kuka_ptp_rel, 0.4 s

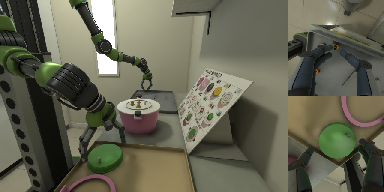R joints 13 4 76 39 -66 104, 510 -258 50, 0 0 -100, -64 -77 0, 116, tips 0 -67 145, 12 66 147, -12 66 147. L joints 47 19 56 19 -48 144, 444 581 42, -13 -6 -99, 93 34 -14, 18, tips 0 18 145, 12 -17 146, -12 -17 147. Torso joints 800. Base. Camera 727 -580 336, -24 93 -29, 97 25 -1

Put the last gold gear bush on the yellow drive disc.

R: GRIP(115.7)
L: PTP_REL {A1 0.30, A2 0.74, A3 -3.27, A4 0.96, A5 2.28, A6 -1.53}
L: GRIP(18.7)
